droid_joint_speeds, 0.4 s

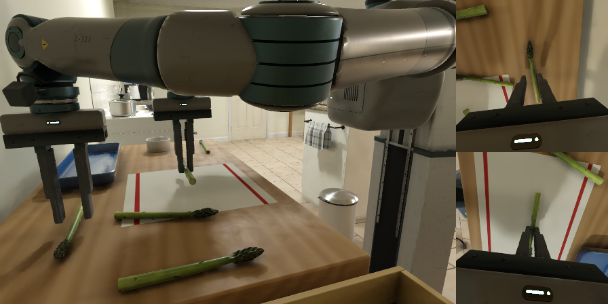R joints 86 3 -86 86 -95 93 -19, 578 103 42, 0 0 -100, 98 20 0, 11. L joints 81 33 -74 65 79 -96 -48, 753 307 34, 0 0 -100, 98 21 0, 31. Torso joints 680. Base. Camera 539 742 235, -10 -96 -24, -99 11 -2

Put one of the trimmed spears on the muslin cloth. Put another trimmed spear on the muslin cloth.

[-0.05, -0.10, -0.04, -0.10, -0.05, -0.05, 0.01, 0.93, -0.02, -0.01, 0.00, -0.03, -0.01, 0.02, -0.03, 0.75, 0.000, 0.000, 0.000, 0.000]
